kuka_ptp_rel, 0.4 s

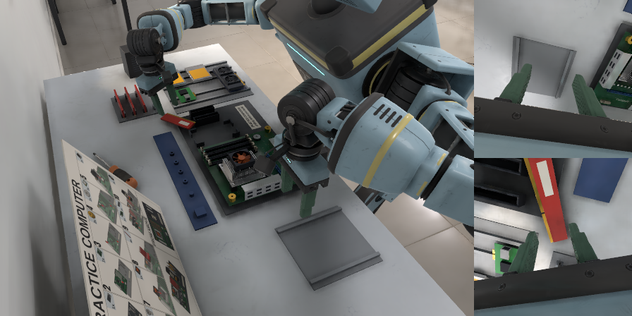R joints 103 54 -72 108 -89 99 -62, 464 -269 56, -15 7 -99, 90 43 -11, 45. L joints 139 72 -91 134 106 -98 63, 361 302 171, 0 0 -100, 1 -100 0, 60. Torso joints 356. Base. Camera 659 735 732, -29 -69 -66, -92 40 -2

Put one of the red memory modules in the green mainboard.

R: PTP_REL {A1 -0.67, A2 -1.09, A3 -0.98, A4 -3.61, A5 2.37, A6 -0.39, A7 -2.86}
R: GRIP(44.9)
L: PTP_REL {A1 0.16, A2 -0.02, A3 0.11, A4 -0.01, A5 0.16, A6 -0.12, A7 0.05}
SET_torso({t1 -1.0})
